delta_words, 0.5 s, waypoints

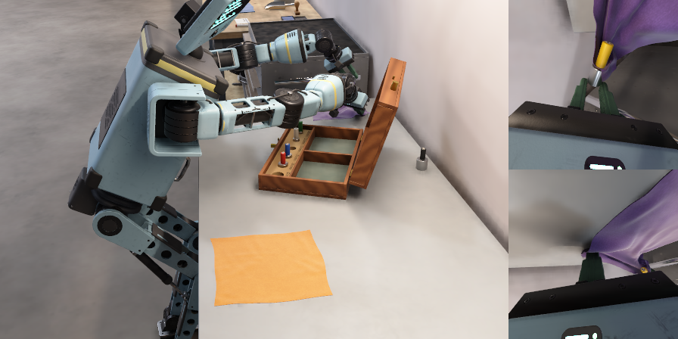R 363 778 1909, 45 72 53, -76 -1 65, 0. L 367 726 2150, 59 78 21, -80 54 27, 23. Base. Camera 794, -2 47 88, 100 4 0

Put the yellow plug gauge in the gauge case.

R right 3 down 26 near 14 tipnear 3 cw 1 tipleft 2 L left 2 down 5 near 20 tipaway 2 ccw 1 close 10 B500500500
